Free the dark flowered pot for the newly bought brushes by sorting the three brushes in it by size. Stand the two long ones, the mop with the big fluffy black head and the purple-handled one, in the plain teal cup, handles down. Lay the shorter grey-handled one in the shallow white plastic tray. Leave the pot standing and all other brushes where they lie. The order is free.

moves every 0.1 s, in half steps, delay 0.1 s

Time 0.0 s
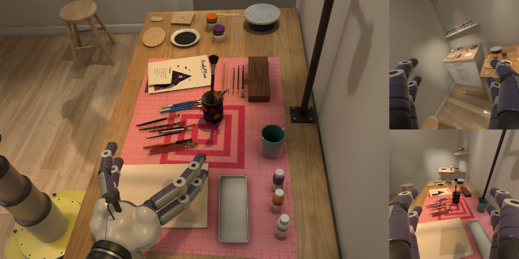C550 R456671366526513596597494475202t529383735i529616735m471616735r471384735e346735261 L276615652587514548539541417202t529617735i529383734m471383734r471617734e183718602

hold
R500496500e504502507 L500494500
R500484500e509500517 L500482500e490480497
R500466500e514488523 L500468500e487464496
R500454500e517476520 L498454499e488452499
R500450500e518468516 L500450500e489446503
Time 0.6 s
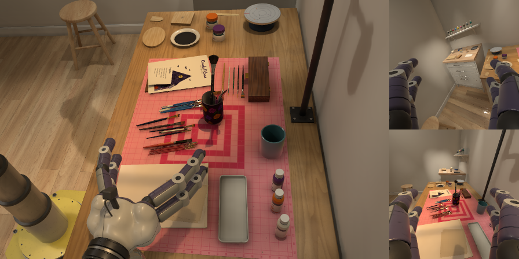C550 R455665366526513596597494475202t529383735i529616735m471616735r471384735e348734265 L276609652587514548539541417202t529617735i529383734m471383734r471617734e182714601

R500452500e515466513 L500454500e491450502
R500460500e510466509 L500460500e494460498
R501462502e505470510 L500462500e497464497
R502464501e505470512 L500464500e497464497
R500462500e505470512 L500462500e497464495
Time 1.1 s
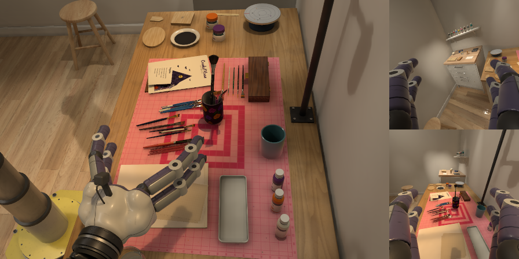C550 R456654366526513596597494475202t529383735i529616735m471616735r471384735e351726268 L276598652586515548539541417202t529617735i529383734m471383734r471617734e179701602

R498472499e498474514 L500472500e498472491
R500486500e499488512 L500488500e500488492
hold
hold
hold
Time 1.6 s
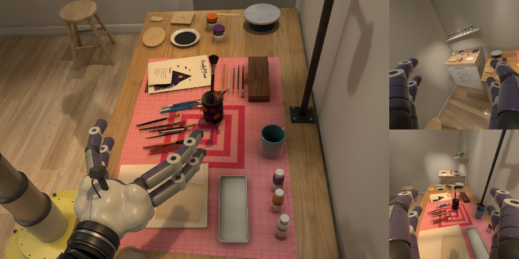C550 R456648366526513596597494475202t529383735i529616735m471616735r471384735e352721271 L276592652586515548539541417202t529617735i529383734m471383734r471617734e179695600

hold
R503500505499500504500t500505500i500496500m500496500r500504500
R509502513496498507500t500512500i500488500m500488500r500512500
R517504522492498512500
R522506530489498516500t500509500i500489500m500489500r500511500
R527510543487502521500t500506500i500489500m500489500r500511500
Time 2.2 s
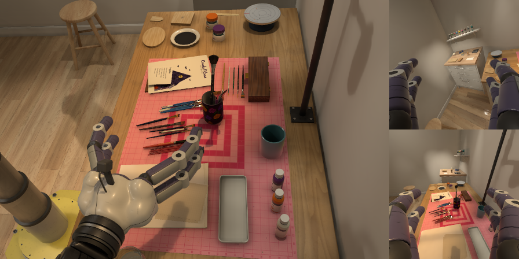C550 R457649369524517596597498476186t529394735i529606735m471606735r471394735e355717268 L276592652586514548539541417202t529617735i529383734m471383734r471617734e179695600

R529518557487506523500t500505500i500489500m500489500r500511500
R526528568487510521500t500506500i500489500m500489500r500511500
R522536573490516520500t500507500i500489500m500489500r500511500
R520540581490522518500t500508500i500489500m500489500r500511500
R519542585491526516500t500508500i500489500m500489500r500511500
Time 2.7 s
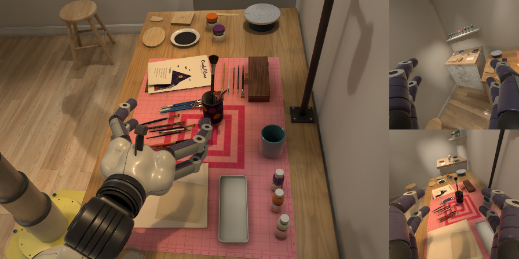C550 R465656385523533592594517470160t529404735i529590735m471590735r471410735e367701259 L276592652586515548539541417202t529617735i529383734m471383734r471617734e179695600

R519540585491528516500t500508500i500489500m500489500r500511500
R521538583493526517500t500509500i500489500m500489500r500511500
R524532580494526515500t500509500i500489500m500489500r500511500
R527528579494524515500t500509500i500489500m500489500r500511500
R521522563496520513500t500509500i500488500m500488500r500511500
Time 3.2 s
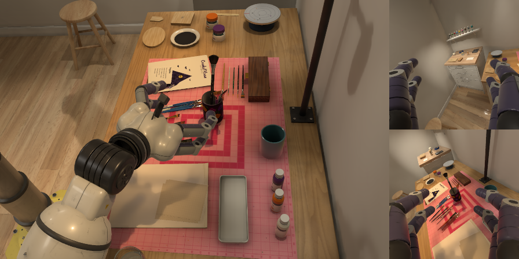C550 R472668408536547581580529447130t529418735i529573735m471573735r471427735e382682254 L276592652586515548539541418202t529617735i529383734m471383734r471617734e179695600

R513516541498514508500t500510500i500488500m500488500r500512500
R509512534498510506500t500510500i500488500m500488500r500512500
R512512537498508506500t500510500i500488500m500488500r500512500e541436504
R513514535498508506500t500511500i500488500m500488500r500512500e540422506
R511516526499506504500t500512500i500488500m500488500r500512500
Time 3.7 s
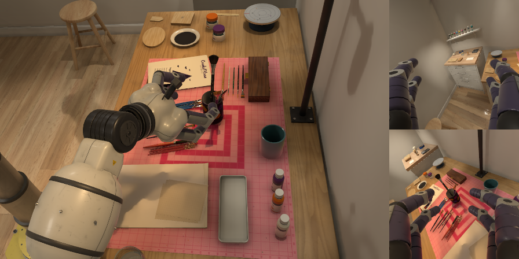C550 R477673420542554573569534436100t529432735i529557735m471557735r471443735e398659255 L276592652586515548539541417202t529617735i529383734m471383734r471617734e179695600

R510516522501504502500t500512500i500487500m500487500r500513500e520524523
R510520524501504502500t500512500i500487500m500487500r500513500e519562535
R509520526501504502500t500513500i500487500m500487500r500513500e518562537
R509516526499504502500t500513500i500494500m500494500r500506500
R507520527499504502500t500513500i500495500m500495500r500505500
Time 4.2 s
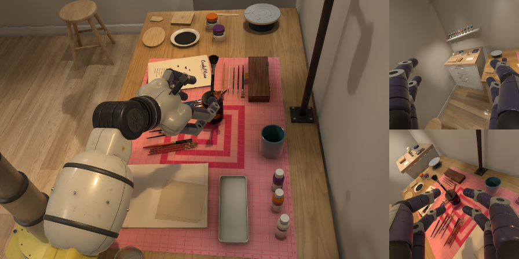C550 R480678427544556570563536432063t529450735i529538735m471538735r471461735e405663262 L276592652586515548539541417202t529617735i529383734m471383734r471617734e179695601

R511530533502504501500t500502499i500497499m500497499r500503499
R514540536502504501500t500508497i500486496m500486496r500514496e509576548
R512534529t500505500i500499500m500499500r500501500e503564540
R506524516t500510498i500490497m500490497r500510497
R500508506t500516496i500482493m500482493r500518493
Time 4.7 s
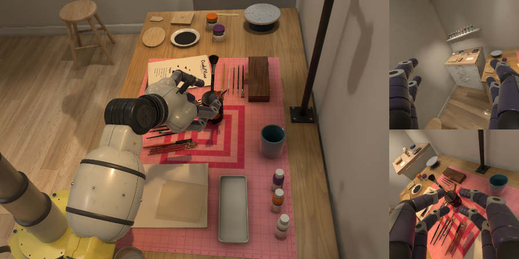C550 R483686435545557569560538430036t529464733i529526733m471526733r471474733e409679273 L276592652586515548539541417202t529617735i529383734m471383734r471617734e179695600

Rt500500501i500505501m500505501r500495501
hold
hold
R509506511
R520514523502502501500
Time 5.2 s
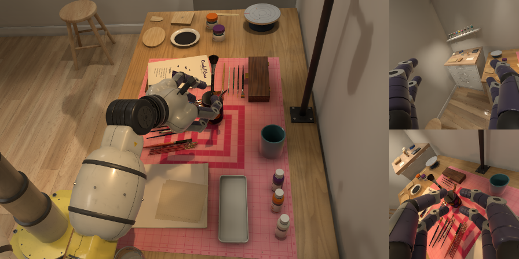C550 R484688437545556569560538430035t529469735i529530734m471530734r471470734e408680274 L276592652587514548539541417202t529617735i529383734m471383734r471617734e179695600

R532522534
R538526541502502501500
R539528545
R538528547500502500500
R537526544
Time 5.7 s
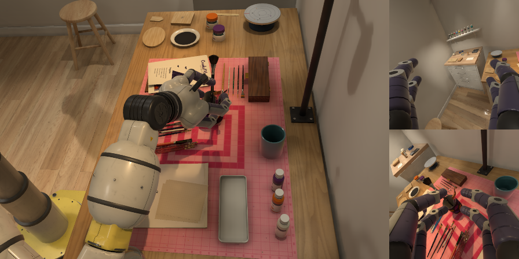C550 R492694446545556569559539430037t529469735i529531734m471531734r471469734e413690286 L276592652586515548539541417202t529617735i529383734m471383734r471617734e179695600

R532522539t500505500i500496500m500496500r500504500
R523516528
R516510517t500505500i500496500m500496500r500504500
R506504508t500504500i500496500m500496500r500504500
Rt500501500i500499500m500499500r500501500
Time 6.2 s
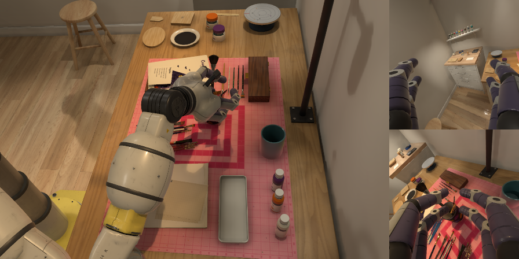C550 R499699455545557569559539429030t529473735i529528734m471528734r471472734e416696298 L276592652586515548539541417202t529617735i529383734m471383734r471617734e179695600

R500500500t500504498i500494498m500494498r500506498
Rt500502500i500499500m500499500r500501500
Rt500504499i500495499m500495499r500505499
Rt500503501i500498501m500498501r500502501
Rt500504501i500497501m500497501r500503501
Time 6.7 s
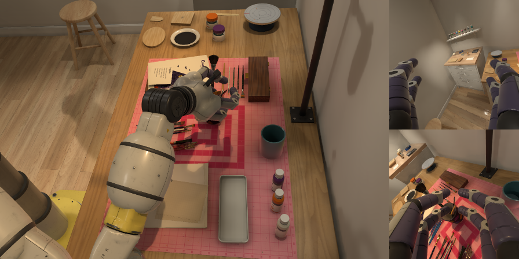C550 R500700456546556569559539429019t529478734i529523734m471523734r471477734e416696298 L276592652587514548539541417202t529617735i529383734m471383734r471617734e179695600

Rt500503501i500497501m500497501r500503501
Rt500505500i500496500m500496500r500504500
Rt500506500i500495500m500495500r500505500
Rt500505500i500495500m500495500r500505500
Rt500505500i500496500m500496500r500504500
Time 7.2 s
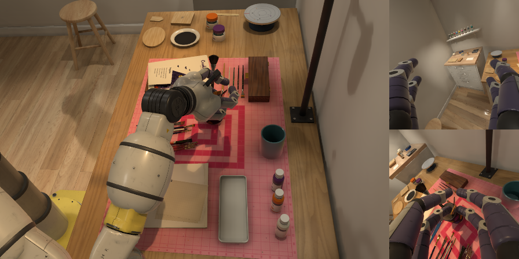C550 R500700456546556569559539429008t529485735i529518734m471518734r471482734e416696298 L276592652587514548539541417202t529617735i529383734m471383734r471617734e179695600

Rt500505500i500495500m500499500r500505500
Ri500495500r500500499
Ri500495500
Rt500502499i500498499m500496499r500504499
Rt500506497i500493496m500491497r500510497
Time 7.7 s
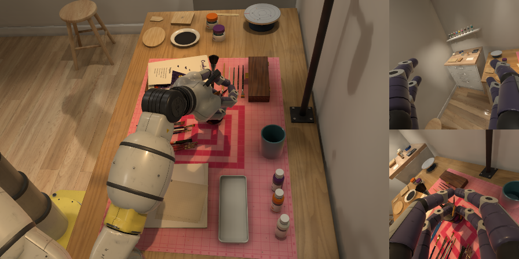C550 R500700456546556569559539429000t529490735i529513735m471517735r471483734e416696298 L276592652587514548539541417202t529617735i529383734m471383734r471617734e179695600

Rt500509495i500488494m500487494r500515495
Rt500510495i500487494m500486494r500515494
R501498498t500509496
R501492498e506490495
R499484496
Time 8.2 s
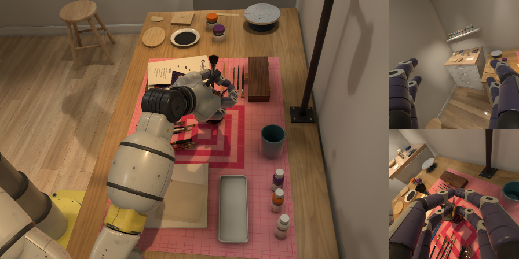C550 R500699456546556569559539429000t529492734i529512734m471515734r471486734e416696298 L276592652587514548539541417202t529617735i529383734m471383734r471617734e179695600

R501466490
R502450486
R503434484
R503420482
R504414478e526456497
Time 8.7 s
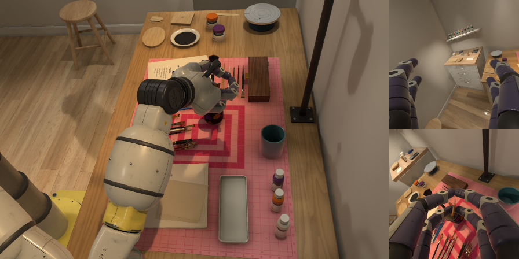C550 R500686452546556569559539429000t529492734i529512734m471515734r471486734e419691297 L276592652587514548539541417202t529617735i529383734m471383734r471617734e179695600

R502410478e526454497
R492416483497498497500e524458503
R481422488494498492500e522462504
R464436494488496486500e520464504
R454452495482494478500
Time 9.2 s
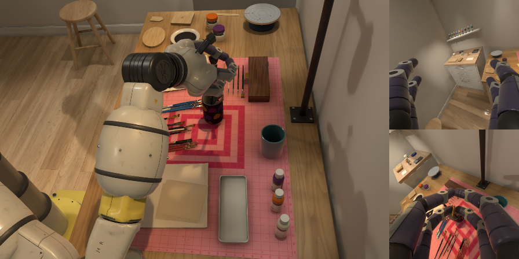C550 R498663447548556567561534428000t529492734i529512734m471515734r471486734e425680296 L276592652586514548539541417202t529617735i529383734m471383734r471617734e179695600

R467474486478494475500
R489488474479492473500
R516502461479490473500
R536512450477492472500
R546518449476492474500
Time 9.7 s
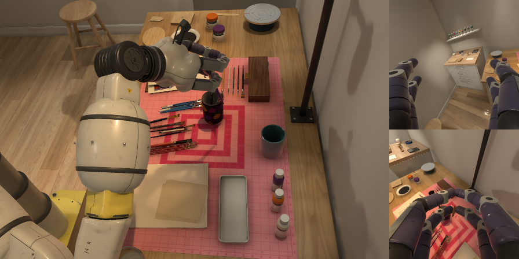C550 R494658441558556560570505428000t529492734i529512734m471515734r471486734e426672291 L276592652587514548539541417202t529617735i529383734m471383734r471617734e179695600

R549522454477492472500
R554524466479492473500
R559530478479494473500
R559536492482496476500e497502495
R549538502487496481500
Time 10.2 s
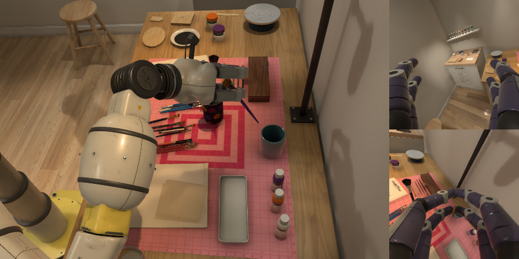C550 R511666430568551552572468438000t529492734i529512734m471515734r471486734e422667282 L276592652587514548539541417202t529617735i529383734m471383734r471617734e179695600

R532530503491498487500
R516522501496500493500
R506512502
hold
R500500500
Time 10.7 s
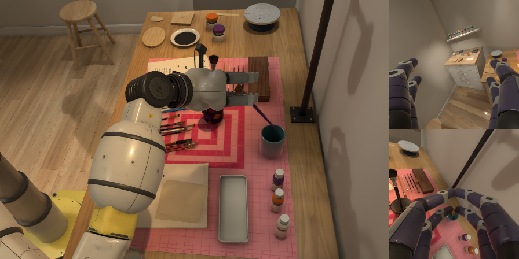C550 R517672431571548551570459441000t529492734i529512734m471515734r471486734e421669282 L276592652587514548539541417202t529617735i529383734m471383734r471617734e179695600

hold
R500502500
R502510501
R504520499
R507536498
R511550499500498500500
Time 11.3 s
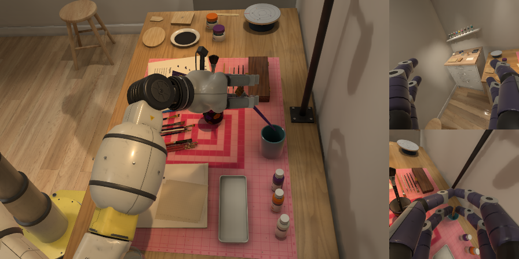C550 R518675430571549550570459441000t529492734i529512734m471515734r471486734e421670282 L276592652587514548539541417202t529617735i529383734m471383734r471617734e179695600

R515558498
R517564499
R517562499e490516499
R517562499e491516502
R515552498e493516502
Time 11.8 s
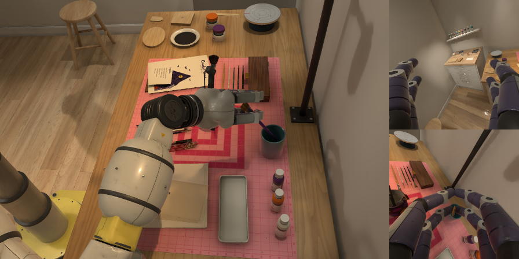C550 R523691430571549551570459442000t529492734i529512734m471515734r471486734e418674281 L276592652587514548539541417202t529617735i529383734m471383734r471617734e179695600

R511546499
R506528500
R504514499i500488495m500487495
R502506499t500501498i500495497m500494497r500506497
Rt500487500i500509499m500507499r500493499
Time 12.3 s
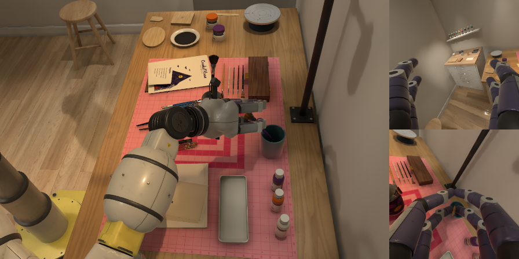C550 R525700430571548551570459442000t529492734i529512734m471515734r471486734e416678281 L276592652587514548539541417202t529617735i529383734m471383734r471617734e179695600

Rt500481500i500519500m500516500r500484500
Rt500479501i500519502m500517501r500482501
hold
Rm500505501r500495501
Rm500501500r500499500
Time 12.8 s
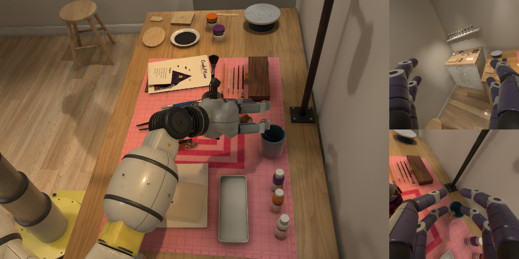C550 R525700430571548551570459442035t529469734i529530735m471531734r471469735e416678281 L276592652587514548539541417202t529617735i529383734m471383734r471617734e179695600

Ri500501500
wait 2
R491496495
R480492490
R465486479
R450480471498500499500i500499500r500501500
R443474466494500498500t500503500i500495499m500495499r500505499
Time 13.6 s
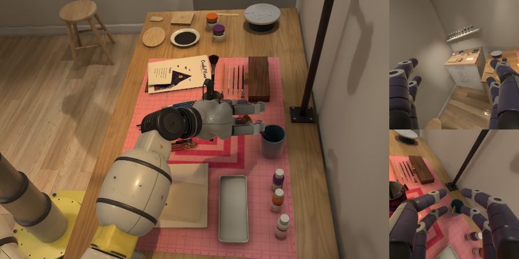C550 R519698427571548551570459441038t529468734i529532735m471532735r471468735e415676278 L276592652587514548539541417202t529617735i529383734m471383734r471617734e179695600

R440474470491500495500t500502500i500498500m500498500r500502500e487450461
R448480485484498491500t500503500i500495499m500495499r500505499e497470482
R456484500477498485500t500501500i500501500m500500501r500499500e507498506
R463490512472498483500
R468492518468498482500t500499500
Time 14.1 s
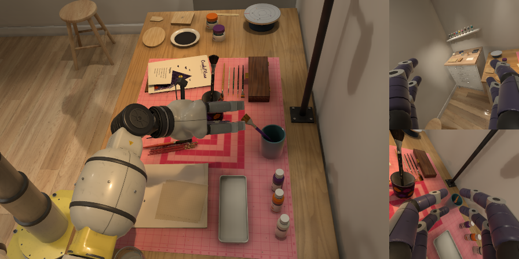C550 R505692422576548545565444449032t529471734i529528734m471529734r471472734e412668270 L276592652587514548539541417202t529617735i529383734m471383734r471617734e179695600

R469494520466498482500
R470496522468498482500
R472498523468498482500
R474498524468498482500
R474500524465498483500
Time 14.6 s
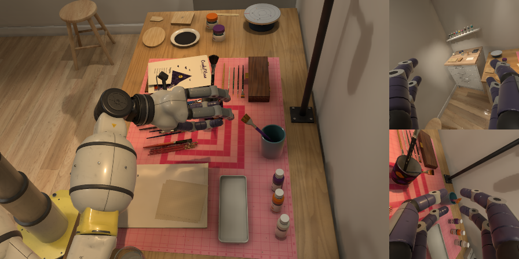C550 R497691427583545533554421473034t529470734i529530734m471529735r471470734e418676282 L276592652586515548539541417202t529617735i529383734m471383734r471617734e179695600

R476502524465496485500e529520557
R478502525467494486500e526514554
R481504523467494486500e523514551
R482506524465494485500e523512551
R484508525467492486500
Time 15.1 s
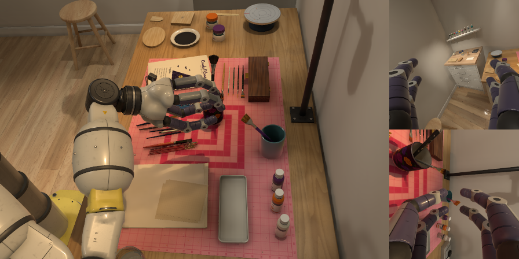C550 R491691432588541524542409504034t529470734i529530734m471529735r471470734e424681296 L276592652586515548539541417202t529617735i529383734m471383734r471617734e179695600

R484510525466492488500
R484512525466492488500
R488510526469490486500
R491512524468490488500
R491514522468490488500
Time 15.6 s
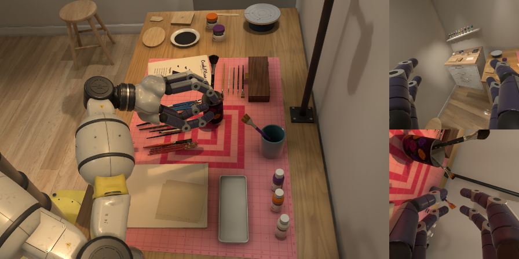C550 R487694438591536519527411537034t529470734i529530734m471529735r471470734e429684307 L276592652586515548539541417202t529617735i529383734m471383734r471617734e179695600

R491516524469488486500e513494527
R493516525467488486500
R495516524468488488500
R495518525468488488500
R495518525469488486500
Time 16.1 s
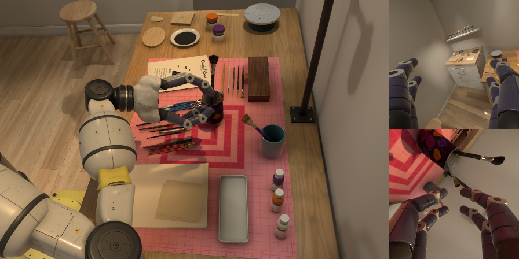C550 R485698445594529518510425566034t529470734i529530734m471529735r471470734e432683314 L276592652586514548539541417202t529617735i529383734m471383734r471617734e179695600

R495518524469488486500
R497518524470488487500e509492517
R497518524472490488500e511490518
R498518522474490488500
R498514514481492492500
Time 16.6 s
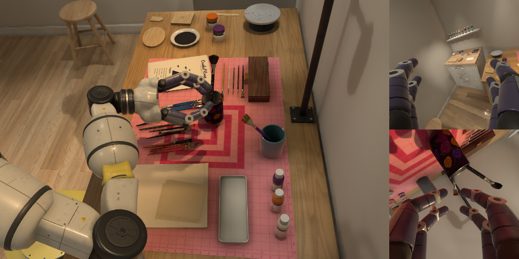C550 R484702452596521520494448585034t529470734i529530734m471529735r471470734e434682320 L276592652586514548539541417202t529617735i529383734m471383734r471617734e179695600

R498508506488496497500
R499502504
hold
hold
hold
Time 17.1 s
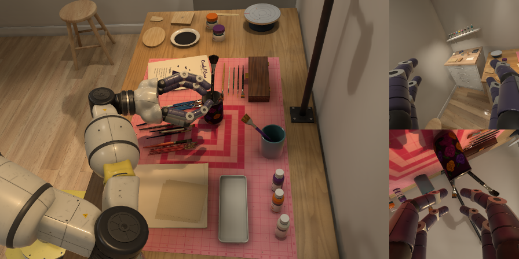C550 R484704454596520521490455589034t529470734i529530734m471529735r471470734e435682322 L276592652587514548539541417202t529617735i529383734m471383734r471617734e179695600

R512502501500498500500
R524504503
R538506507
R543508509499498502500
R543508509e505486497
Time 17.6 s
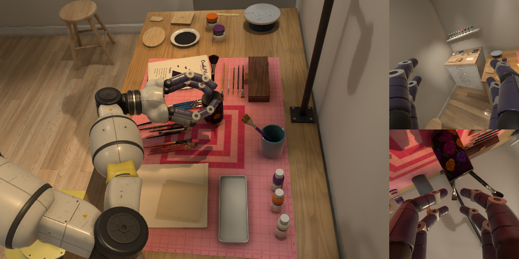C550 R490705455595520522489455589034t529470734i529530734m471529735r471470734e435682322 L276592652586514548539541417202t529617735i529383734m471383734r471617734e179695600

R538506507t500504500i500495500m500494499r500504500
R525506505
R514506502t500504500r500504500
R506502500t500501500i500499500m500499500r500501500
Rt500503499i500495499m500495499r500505499
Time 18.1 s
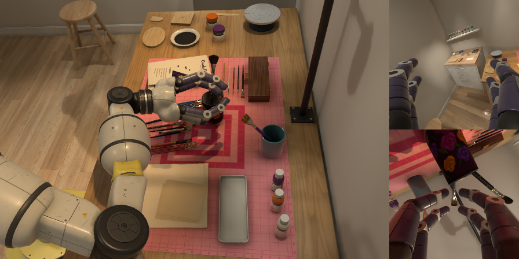C550 R498707457595521522489455589026t529474734i529525734m471524734r471474734e436680322 L276592652587514548539541417202t529617735i529383734m471383734r471617734e179695600

Rt500502500i500499500m500500501r500502500
Rt500502499i500496499m500496499r500503499
Rt500503501i500497501m500497501r500503501
Rt500503501i500496501m500495500
Rt500503501i500496501r500503501
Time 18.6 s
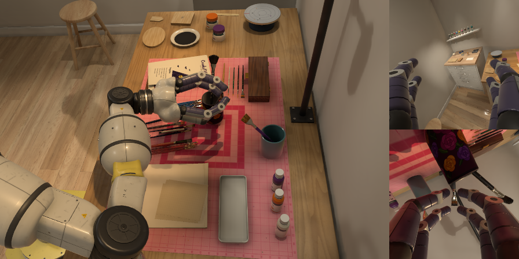C550 R498706457595521523489455589019t529477734i529522734m471521734r471477734e436680321 L276592652587514548539541417202t529617735i529383734m471383734r471617734e179695600

Rt500505500i500495500m500495500r500505500
Rt500505500i500494500m500495500r500505500
Rt500505500i500494500m500495500r500505500
Rt500501500i500500499m500495500r500505500
Rm500495500r500505500
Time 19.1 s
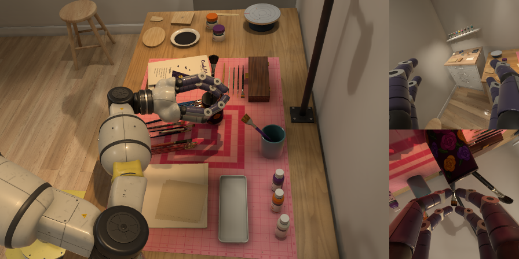C550 R498706457595521523489455589008t529483735i529516736m471513735r471484735e436680321 L276592652587514548539541417202t529617735i529383734m471383734r471617734e179695600

Rt500500499r500505500
Rt500502499i500497499m500499499r500501499
Rt500506498i500492498m500494497r500506497
Rt500509497i500487496m500489495r500510495
Rt500510496i500486494m500487494r500513494
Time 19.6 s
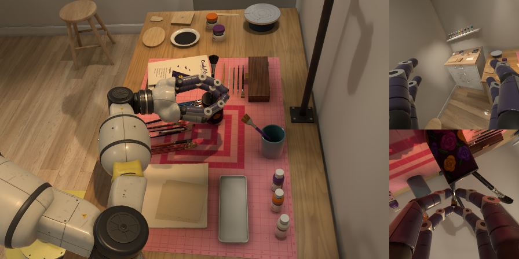C550 R498706457595521523489455589007t529483734i529516734m471510734r471487734e436680321 L276592652587514548539541417202t529617735i529383734m471383734r471617734e179695600

R501494498r500512495
R503484497
R507468492i500487495
R508454486
R510438482e510464482
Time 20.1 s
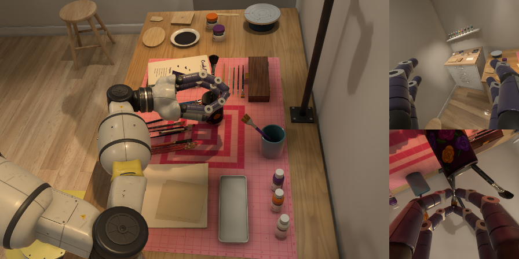C550 R499701455595521522489455589000t529488733i529511732m471509733r471488734e436678320 L276592652587514548539541417202t529617735i529383734m471383734r471617734e179695600

R513428479r500512495e511458478
R516420475e508458473
R496520507t500501502i500500503m500500501r500503501e498512508
Re496528520
Ri500499502
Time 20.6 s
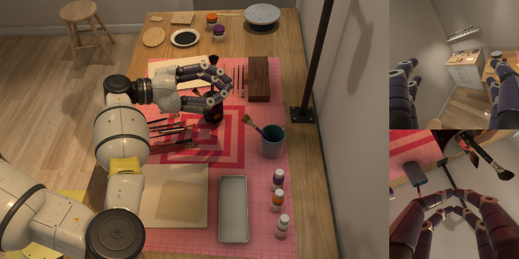C550 R499695453594523523489455589000t529488734i529511734m471510734r471488735e438671316 L276592652587514548539541417202t529617735i529383734m471383734r471617734e179695600

R500496500t500502499i500497499m500495498r500505498 L500498500
Rt500507497i500491496m500490496r500510496
R496502499m500489496r500511496
R492504491496498501500t500499499i500500498m500498498r500502498 L502502501
R479504479490494499500t500488500i500513500m500512499r500488499
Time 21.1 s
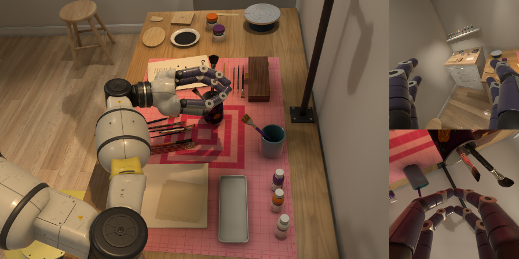C550 R499695453595521523489455589000t529489735i529510734m471510735r471489735e437674317 L276592652587514548539541417202t529617735i529383734m471383734r471617734e179695600

R467506465485490500500t500482500i500519500m500519499r500482499
R455510455480488503500i500518501r500483500 L502500501
R445514459477486501500m500511501
R440522472475488501500e495480469
R439532494475492499500i500501500
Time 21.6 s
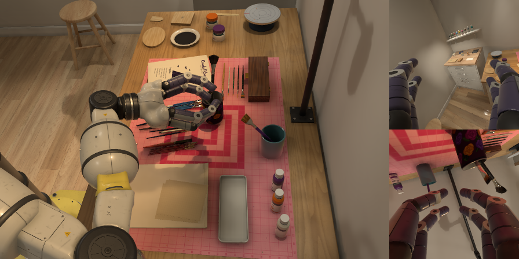C550 R489697444593525528480469593032t529471735i529529734m471528734r471472734e434669305 L276592652587514548539541417202t529617735i529383734m471383734r471617734e179695600

R438538513473494498500
R434544526473494498500
R436546533475496499500
R444546535475496499500
R453544540475494501500e512524570
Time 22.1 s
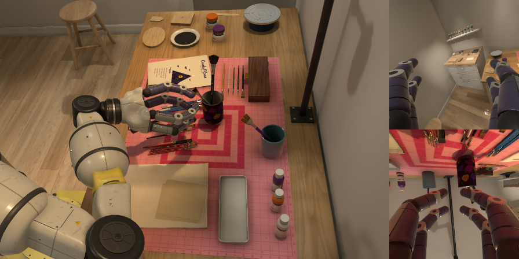C550 R470709448591531529472495596034t529470734i529530735m471530735r471471734e436674313 L276592652586514548539541417202t529617735i529383734m471383734r471617734e179695600

R468540545477494501500e516512567
R483532543479494502500e512508558
R495524532482494503500
R498514520489496503500
R499506510495496503500
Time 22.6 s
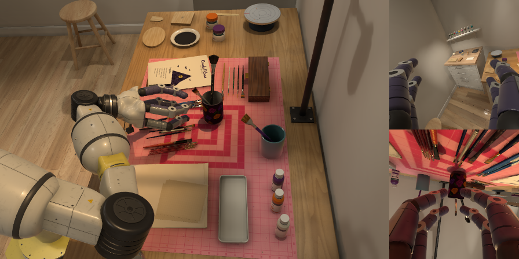C550 R464717457589536527467513593034t529470734i529530735m471530735r471471734e439678329 L276592652586515548539541417202t529617735i529383734m471383734r471617734e179695600

hold
hold
hold
R515500506502502501500
R532500512504502501500
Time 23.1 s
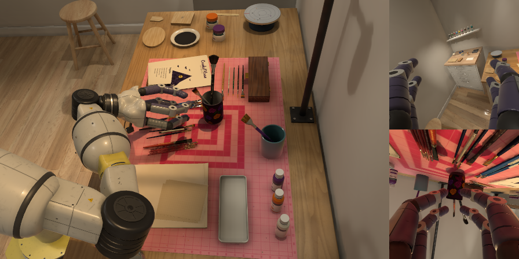C550 R464718459589537527465515593034t529470734i529530735m471530735r471471734e439678329 L276592652587514548539541417202t529617735i529383734m471383734r471617734e179695600

R545498518
R551496519501500502500t500505500i500495500m500495500r500504500
R539498516
R524498509t500505500i500495500m500495500r500504500e504488499
R510498503t500501499i500498499m500497499
